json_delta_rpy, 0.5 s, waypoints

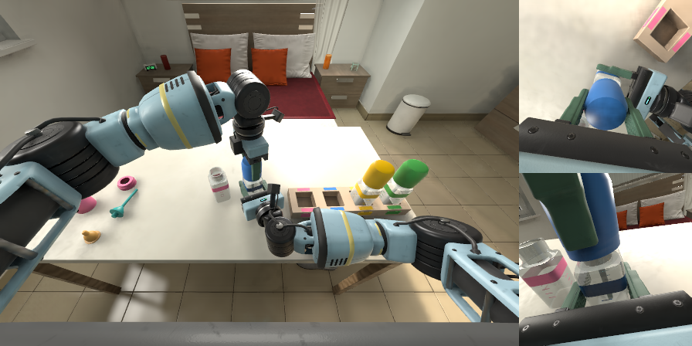R 560 27 53, 91 37 -17, 37 -93 0, 51. L 545 24 135, 0 0 -100, -91 -41 0, 55. Base. Head 0 49. Camera 200 0 506, 66 0 -75, 0 -100 0

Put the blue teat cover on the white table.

{"right": {"position": {"x": 0.4, "y": 0.0, "z": 0.2}, "rotation": {"roll": -0.1, "pitch": 0.0, "yaw": 0.0}, "grip": 0.37}, "left": {"position": {"x": 0.0, "y": 0.0, "z": 14.0}, "rotation": {"roll": -0.1, "pitch": 0.0, "yaw": 0.0}, "grip": 0.40}, "base": {"forward": 0.1, "left": 0.3, "turn_left": 0.0}}
